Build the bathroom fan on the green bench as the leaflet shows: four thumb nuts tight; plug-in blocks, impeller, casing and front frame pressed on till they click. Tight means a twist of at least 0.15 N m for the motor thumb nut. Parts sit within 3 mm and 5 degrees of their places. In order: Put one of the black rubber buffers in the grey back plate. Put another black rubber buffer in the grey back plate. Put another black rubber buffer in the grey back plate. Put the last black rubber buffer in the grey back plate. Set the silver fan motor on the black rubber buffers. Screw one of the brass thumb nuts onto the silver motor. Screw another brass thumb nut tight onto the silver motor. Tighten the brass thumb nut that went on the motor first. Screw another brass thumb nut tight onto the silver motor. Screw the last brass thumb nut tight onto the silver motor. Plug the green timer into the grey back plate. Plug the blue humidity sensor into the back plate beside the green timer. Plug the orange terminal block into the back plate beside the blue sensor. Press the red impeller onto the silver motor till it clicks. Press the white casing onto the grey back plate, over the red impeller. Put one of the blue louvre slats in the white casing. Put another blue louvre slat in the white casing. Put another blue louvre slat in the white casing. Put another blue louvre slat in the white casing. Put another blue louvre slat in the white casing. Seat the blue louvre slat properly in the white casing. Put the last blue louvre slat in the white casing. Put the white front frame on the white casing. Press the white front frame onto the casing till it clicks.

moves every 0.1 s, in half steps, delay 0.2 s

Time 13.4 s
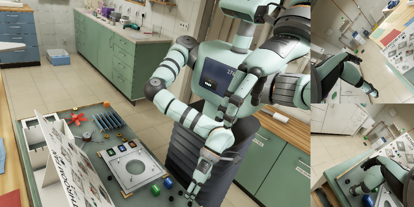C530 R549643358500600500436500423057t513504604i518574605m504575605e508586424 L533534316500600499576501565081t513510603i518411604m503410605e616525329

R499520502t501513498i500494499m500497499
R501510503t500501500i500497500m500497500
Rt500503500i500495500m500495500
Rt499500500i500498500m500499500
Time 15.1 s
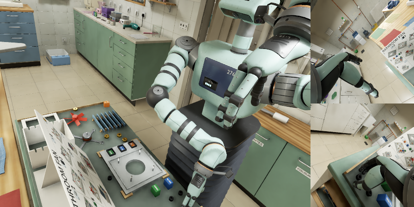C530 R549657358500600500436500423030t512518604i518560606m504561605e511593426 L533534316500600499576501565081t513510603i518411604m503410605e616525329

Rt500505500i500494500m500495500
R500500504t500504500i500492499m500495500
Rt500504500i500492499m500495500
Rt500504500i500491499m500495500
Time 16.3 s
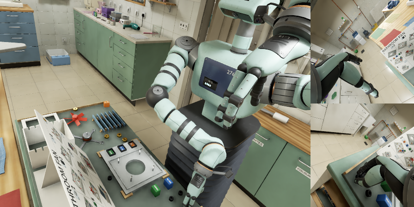C530 R548657358500600499436499423010t513527605i518549606m503549605e511593426 L533534316500600499576501565081t513510603i518411604m503410605e616525329

R499488506t501514495
R493470506t501513496
R476458509
R448460519e447472516
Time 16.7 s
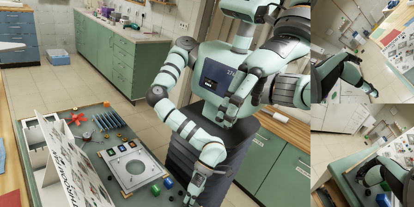C530 R549657358500600500436500423007t513529604i518549606m503548605e511593426 L533534316500600499576501565081t513510603i518411604m503410605e616525329

R423464527
R406472531
R400476535
R400478535
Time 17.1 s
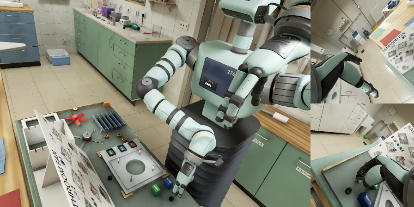C530 R536648362500600499437499423007t513529604i518548606m503548605e500587430 L533534316500600499576501565081t513510603i518411604m503410605e616525329

R398478534e436470557
R398478534e441466559
R403480532
R413486529
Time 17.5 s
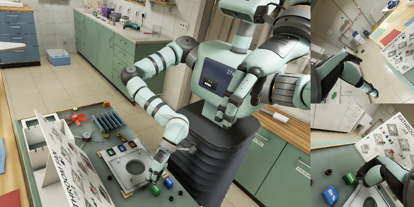C530 R513644369500600499437500423007t513529604i518548606m503548605e484582443 L533534316500600499576501565081t513510603i518411604m503410605e616525329

R432498525
R460516515
R483524508
R497516503
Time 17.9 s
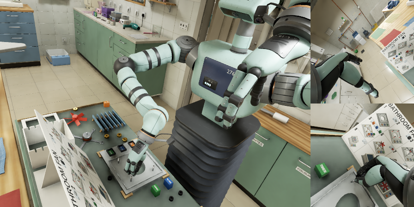C530 R497642374500600500437500423007t513529604i518548606m503548605e475578455 L533534316500600499576501565081t513510603i518411604m503410605e616525329

R501506503
R501500503
hold
hold
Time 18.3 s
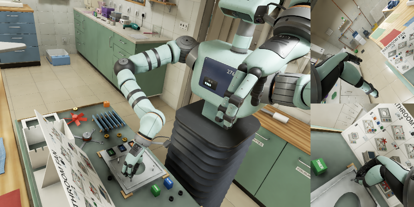C530 R495646375500600500436500423007t513529604i518548606m503548605e475580456 L533534316500600499576501565081t513510603i518411604m503410605e616525329

hold
hold
R501498503
R502498501
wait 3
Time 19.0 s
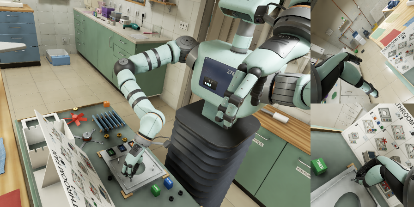C530 R495646375500600500436500423007t513529604i518548606m503548605e475580456 L533534316500600499576501565081t513510603i518411604m503410605e616525329

R501498503t500514496i499491497m501494498
R502498505
R504500506
R502502505
R501502503
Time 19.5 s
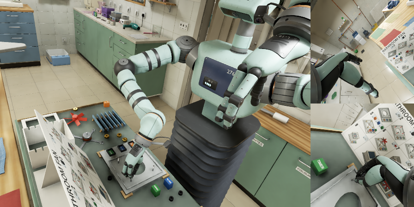C530 R495646375500600500436500423007t512529605i518549606m503548606e475580456 L533534316500600499576501565081t513510603i518411604m503410605e616525329

R499502502
R499502502
R501502503
R501502503
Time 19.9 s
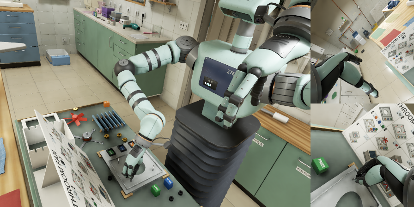C530 R495648375500600500436500423007t512529605i518549606m503548606e475581456 L533534316500600499576501565081t513510603i518411604m503410605e616525329

R501506503
R501508503
R501508503
R501508503
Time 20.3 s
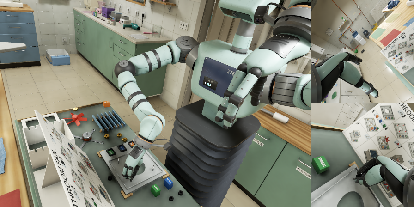C530 R495649375500600500436500423007t512529605i518549606m503548606e475582456 L533534316500600499576501565081t513510603i518411604m503410605e616525329

R501508503
R501508503
R501508503
R501508503
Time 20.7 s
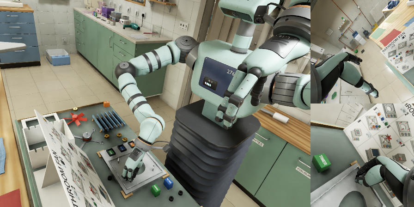C530 R495652375500600500436500423007t512529605i518549606m503548606e476584456 L533534316500600499576501565081t513510603i518411604m503410605e616525329

R499508502
R499506502
hold
hold
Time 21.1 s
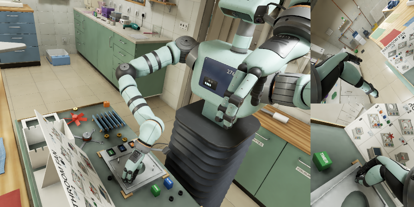C530 R495654375500600500436500423007t512529605i518548606m503548606e477585456 L533534316500600499576501565081t513510603i518411604m503410605e616525329

Rt501512496i500493497m500495497
Rt500505499i500497499m500498499
Rt500499500i500501500m500501500
R501496503
Rt500498500i499502500m500502500
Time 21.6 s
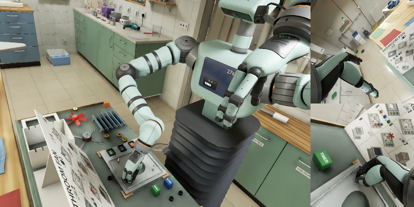C530 R495654375500600500436500423007t512529605i518549606m503548606e477585456 L533534316500600499576501565081t513510603i518411604m503410605e616525329

Rt500498500i499502500m500502500
Rt500496500i500505500m500505500
Rt500493500i500508500m500508500
Rt501495499i500506499
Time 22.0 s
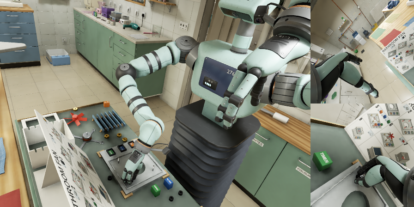C530 R495654375500600500436500423012t512526605i518551606m503550606e477585456 L533534316500600499576501565081t513510603i518411604m503410605e616525329

hold
Rt501500500
Rm500500499
hold
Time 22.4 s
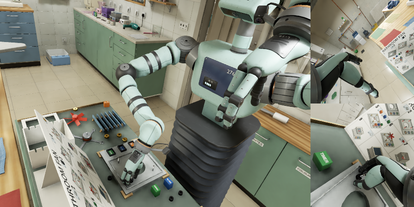C530 R495654375500600500436500423025t513520604i517558605m503558606e477585456 L533534316500600499576501565081t513510603i518411604m503410605e616525329

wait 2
R501482503e495484496
R505464502
R525452493
R548450484
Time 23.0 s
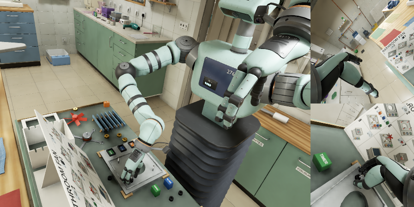C530 R495652375500600500436500423025t513521605i517558605m503558605e476584456 L533534316500600499576501565081t513510603i518411604m503410605e616525329

R574468476
R590492470
R598502467e553514434
R600506467e559514434
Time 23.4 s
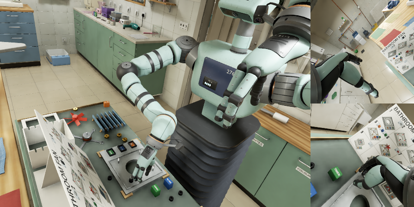C530 R508644371500600500436500423025t513521605i517558605m503558605e478581450 L533534316500600499576501565081t513510603i518411604m503410605e616525329

R589512471
R574518476
R549524487
R523526497
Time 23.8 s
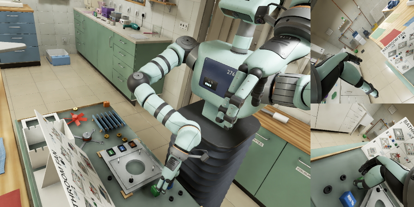C530 R528647363500600500436500423025t513521605i517558605m503558605e491585436 L533534315500600499576501565081t513510603i518411604m503410605e616525329

R506520501
R501510503
R501504503
hold
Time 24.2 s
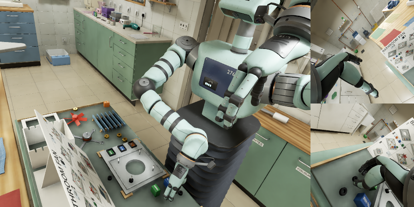C530 R533653361500600500436500423025t513521605i517558605m503558605e497589433 L533534316500600499576501565081t513510603i518411604m503410605e616525329

hold
hold
R498506504t500498499i500501500m500502500
R496514505t500497499i500502500
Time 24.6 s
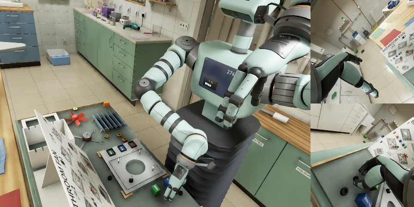C530 R533653361500600500436500423025t513521605i517558605m503558605e498590433 L533534316500600499576501565081t513510603i518411604m503410605e616525329

R498514504t500498500
R501510503
R501506503
R501504503
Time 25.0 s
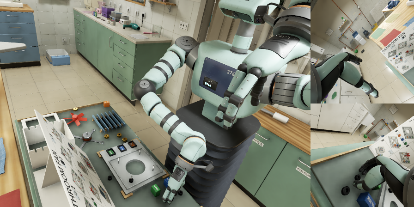C530 R532656362500600500436500423029t513518604i517560605m503560605e498591433 L533534316500600499576501565081t513510603i518411604m503410605e616525329

hold
hold
Rt500503500i500498500m500498500
Rt500506500i500496500m500496500
Rm500496500
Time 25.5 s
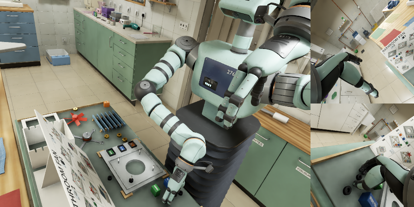C530 R532657362500600500436500423029t513519605i517560605m503560605e499592433 L533534316500600499576501565081t513510603i518411604m503410605e616525329

Rt500506499i500496500m500496500
Rt500506499i500496500m500496500
Rt500505500i500496500m500496500
Ri500496500m500496500
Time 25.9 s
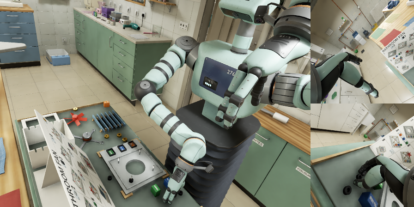C530 R532657362500600500436500423019t513524604i517555605m503555605e499592433 L533534316500600499576501565081t513510603i518411604m503410605e616525329

Rt500504500i500496500m500496500
Rt500506499i500496500m500496500
Rt500507499i500496500m500495500
Rt500502499i500498500m501500500
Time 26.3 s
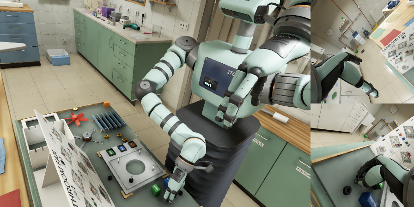C530 R533657362500600500436500423012t513526605i517551605m503550605e499592433 L533534316500600499576501565081t513510603i518411604m503410605e616525329

Rt501507498i500497499m501499499
Rt501512496i500494497m500497498
Rt501516495i500493497m500496498
hold
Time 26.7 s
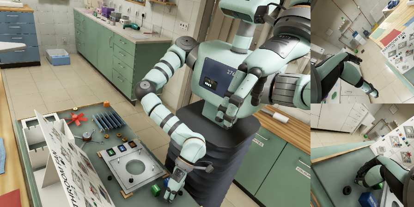C530 R532657362500600500436500423010t513527605i518549605m504550605e499592433 L533534316500600499576501565081t513510603i518411604m503410605e616525329

R498494504t501513496m500495498
R498478505i499493498
R496458509e483476499
R484446530e464468513
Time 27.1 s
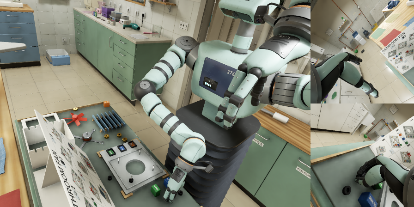C530 R532657362500600500436500423007t513529604i518549605m503549605e498592433 L533534316500600499576501565081t513510603i518411604m503410605e616525329

R470446553e446470533
R456460575e435476552
R448478589e433482567
R449488587
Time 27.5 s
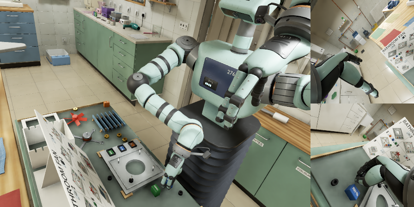C530 R528646369500600499437499423007t513529604i518549605m503549605e491586437 L533534315500600500576501565081t513510603i518411604m503410605e616525329

R456490575
R469498556503500499500
R480506535
R490508518
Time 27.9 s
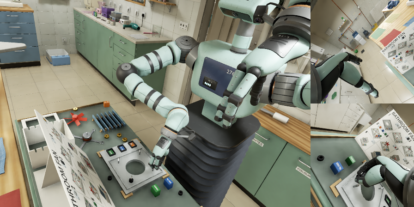C530 R517644386500600499437499423007t513529604i518549605m503549605e478583452 L533534316500600499576501565081t513510603i518411604m503410605e616525329

R499508508
hold
hold
hold
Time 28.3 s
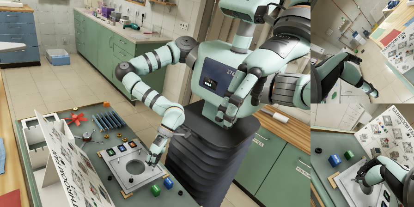C530 R516646390501600500437500423007t513529604i518549605m503549605e476584456 L533534316500600499576501565081t513510603i518411604m503410605e616525329

hold
R503498503t500512496i499492497m501495498
R504500502
R502502501
R501504503
R501504503
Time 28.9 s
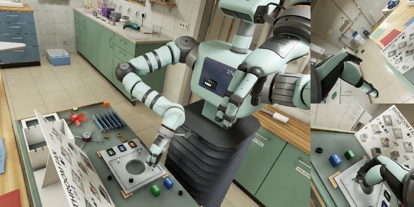C530 R516646390501600500437500423007t513529604i517549605m503549605e476584456 L533534316500600499576501565081t513510603i518411604m503410605e616525329

R501502503
R501502503
R501504503
R501508503
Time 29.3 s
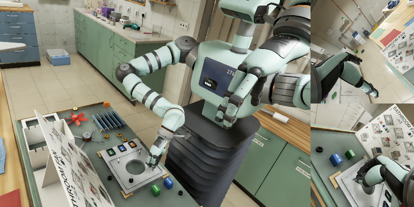C530 R516648390500600500437500423007t513529604i517549605m503549605e476585456 L533534316500600499576501565081t513510603i518411604m503410605e616525329

R501508503
R501508503
R501508503
R501510503
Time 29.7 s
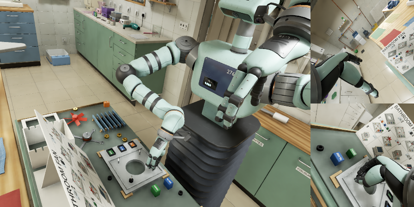C530 R516650390501600500437500423007t513529604i517549605m503549605e477586456 L533534316500600499576501565081t513510603i518411604m503410605e616525329

R501510503
R501508503t499511496e502500496
R501508503
R501508503
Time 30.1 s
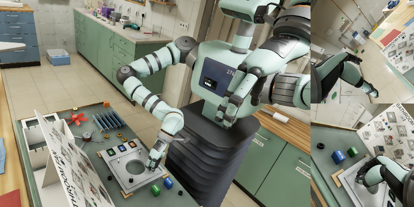C530 R516652390500600500437500423007t513529604i517549605m503549605e477588457 L533534316500600499576501565081t513510603i518411604m503410605e616525329

R501504503
hold
hold
Rt501509497i500494498m501495498
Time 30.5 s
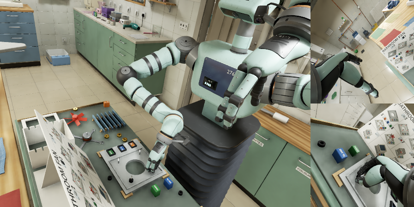C530 R516654390500600500437500423007t512529604i517548605m503549605e478588456 L533534316500600499576501565081t513510603i518411604m503410605e616525329

Rt500504499i500498499m500498499
Rt500499500i500501500m500501500
R501496503t500499500
Rt500498500i500502500m500502500
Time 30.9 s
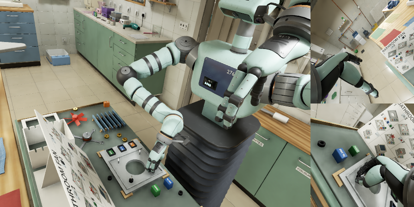C530 R516654390500600500437500423008t512528604i518548605m503550605e478589456 L533534316500600499576501565081t513510603i518411604m503410605e616525329

Rt500498500i500502500m500502500
Rt500495500i500506500m500506500
Rt501495500i500507500m500507500
Rm500505500
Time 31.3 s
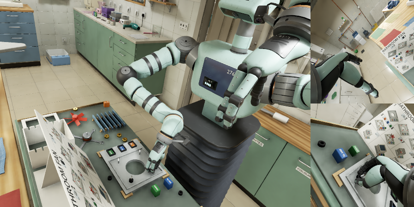C530 R516654390500600500437500423013t512526604i518551605m503552605e478588456 L533534316500600499576501565081t513510603i518411604m503410605e616525329

hold
hold
hold
R499496502
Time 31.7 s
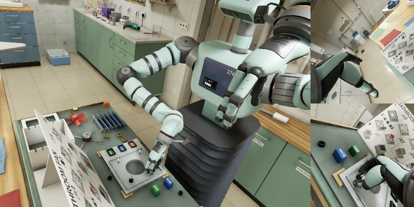C530 R516654390500600500437500423024t512521604i518558605m503558605e478588456 L533534316500600499576501565081t513510603i518411604m503410605e616525329

R501482503
R504466500
R516454488
R533450475
R553468460e533492440
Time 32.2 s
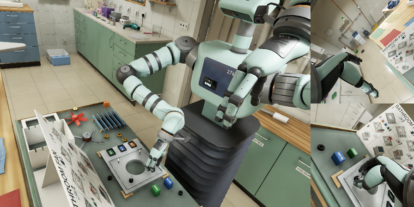C530 R517650389500600500437500423024t512521604i518558605m503558605e477587456 L533534316500600499576501565081t513510603i518411604m503410605e616525329

R567490447e551504429
R574502441e562514429
R573508443e567518438
R562516453e560518452
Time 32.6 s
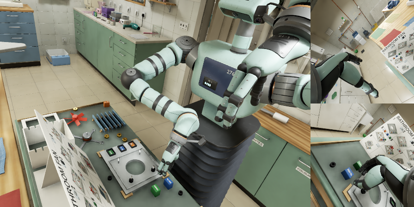C530 R529645379500600500436500423024t512521604i518558605m503558605e484585444 L533534316500600499576501565081t513510603i518411604m503410605e616525329

R548520466
R528524482
R511524494
R502516501
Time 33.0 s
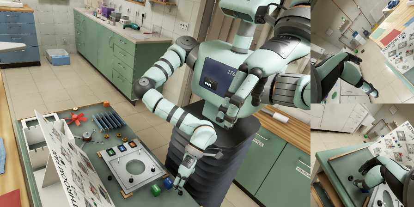C530 R540648369500600501436501423024t512521604i518558605m503558605e497589433 L533534315500600499576501565081t513510603i518411604m503410605e616525329

R499508502
R499502502
hold
hold
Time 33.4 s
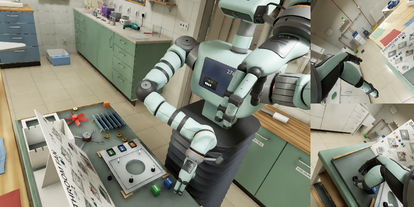C530 R542653368500600500437500423024t512521604i518558605m503558605e500592432 L533534316500600499576501565081t513510603i518411604m503410605e616525329

hold
R500508504t500497500i500502500m501502500
R498518505i500503500
R498516504m500502500
R499512502
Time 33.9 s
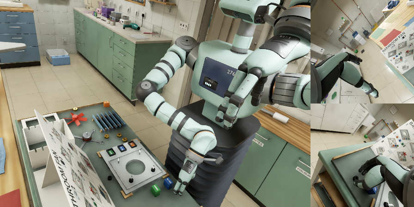C530 R542654368500600500437500423025t512521604i518558605m503559605e500592433 L533534316500600499576501565081t513510603i518411604m503410605e616525329

R501508503
R501504503
hold
hold
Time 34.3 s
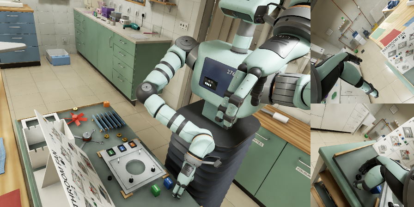C530 R542657368501600500436500423030t512519604i518561605m503561605e501594433 L533534316500600499576501565081t513510603i518411604m503410605e616525329

R501498503
R501496503
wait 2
Rt500503500i500498500m500497500
Rt500505500i500496500m500495500
Rt500505500i500496500m500495500
Rt500504500i500496500m500495500
